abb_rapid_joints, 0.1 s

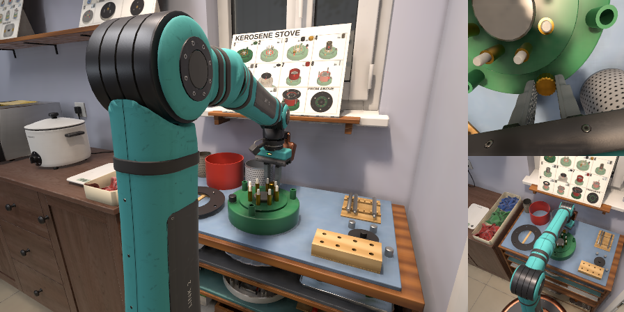R joints -15 0 109 0 71 14, 625 155 89, 0 0 -100, -2 100 0, 26. Camera -87 -268 449, 73 61 -31, 63 -78 -3
MoveAbsJ [-15.3,0.5,108.9,0.2,70.6,14.0], vmax, fine, tool0;
g_MoveTo 25.8;

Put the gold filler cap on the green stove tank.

MoveAbsJ [-15.3,0.5,109.0,0.2,70.4,46.0], vmax, fine, tool0;
g_MoveTo 14.7;
